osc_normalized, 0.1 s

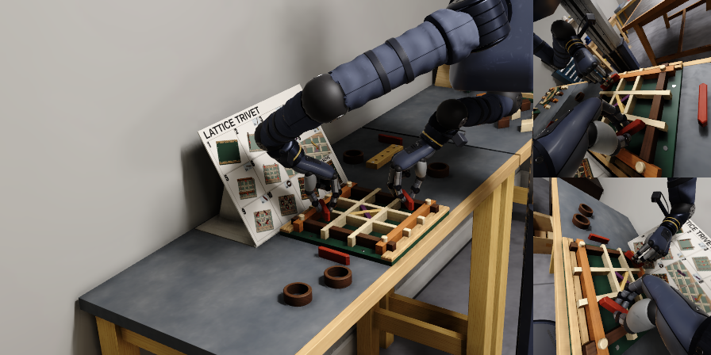R 223 60 65, 4 1 -100, 89 45 4, 7, tips 15 36 124, 24 58 125, 6 58 125, -10 43 56, -22 42 51. L 407 149 64, -6 -2 -100, 90 43 -7, 7, tips 15 -36 124, 24 -58 125, 6 -58 125, -10 -43 56, -22 -42 51. Base. Camera -2 1783 866, 29 -87 -39, -95 -29 -6

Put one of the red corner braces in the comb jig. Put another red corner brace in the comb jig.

[0.000, 0.003, -0.006, 0.000, 0.000, 0.000, 1.00, 0.000, 0.000, 0.000, 0.000, 0.000, 0.000, 0.000, 0.000, 0.000, 0.000, 0.000, 0.000, 0.000, 0.000, 0.000, 0.000, 0.000, 0.000, 0.000, 0.000, 0.000, 1.00, 0.000, 0.000, 0.000, 0.000, 0.000, 0.000, 0.000, 0.000, 0.000, 0.000, 0.000, 0.000, 0.000, 0.000, 0.000, 0.000, 0.000, 0.000]
